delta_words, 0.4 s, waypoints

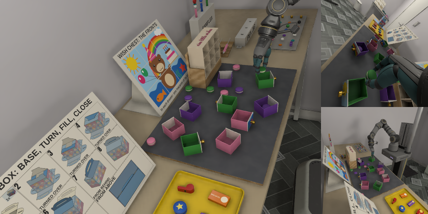R 259 584 891, 0 100 0, -73 0 -68, 14, tips 12 21 105, 12 58 105, 6 37 54. Base. Camera 677, -12 61 79, 98 19 0

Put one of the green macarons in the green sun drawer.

R right 19 down 23 away 18 cw 2 close 14t501508498i501492498m500500500 B500500500
